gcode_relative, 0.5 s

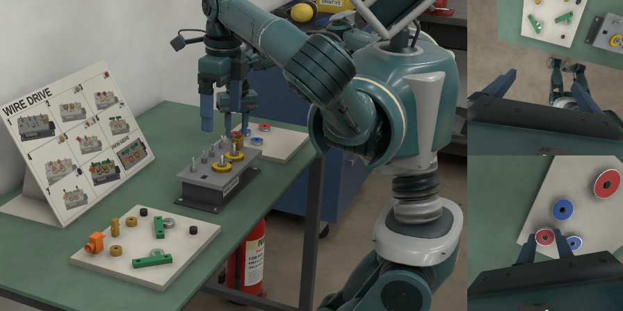R 513 -283 26, 0 0 -100, -75 -66 0, 36. L 286 303 320, 0 0 -100, 0 -100 0, 110. Base. Camera -234 1415 791, 37 -83 -41, -91 -42 3

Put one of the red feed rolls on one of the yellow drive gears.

T1 G91 G1 X0.0 Y-0.2 Z45.7 A0.0 B0.0 C0.0 S0.5
